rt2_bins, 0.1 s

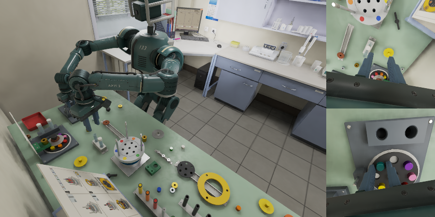R 546 -120 41, 0 0 -100, -94 -34 0, 25. L 538 323 241, 1 1 -100, 91 42 1, 33. Base. Camera 630 855 739, -51 -58 -63, -78 62 7

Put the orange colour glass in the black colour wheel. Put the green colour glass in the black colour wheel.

0 125 130 137 128 128 130 178 128 128 128 128 128 128 178 128 128 128
